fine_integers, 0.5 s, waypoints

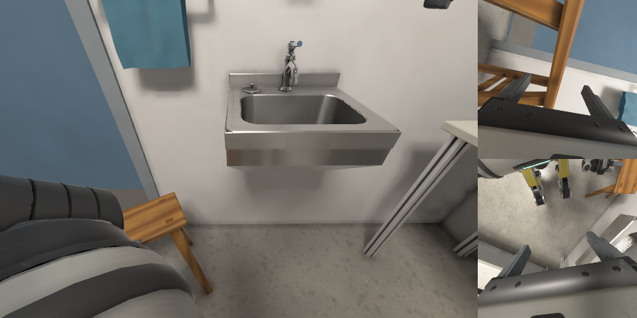R 279 17 1090, 0 0 -100, 0 100 0, 110. L 103 476 491, 29 96 -6, 2 6 100, 100. Head 44 36. Camera 102 61 1073, 57 56 -59, 70 -71 0
27907,1697,109016,-14,-31416,-22,11000,10305,47582,49102,3166,21293,20056,10000,7765,6368

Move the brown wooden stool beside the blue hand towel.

27910,1708,109012,-13,-31414,-19,11000,12339,55825,48465,2685,20881,20845,10000,7769,6365
